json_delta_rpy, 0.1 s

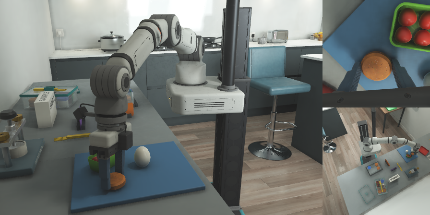R 368 712 31, 4 10 -99, -40 -91 -11, 55. Base. Camera 291 1267 383, -7 -95 -32, -100 7 -2

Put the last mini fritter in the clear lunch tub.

{"arm": {"position": {"x": -0.1, "y": -0.5, "z": 3.1}, "grip": 0.48}}
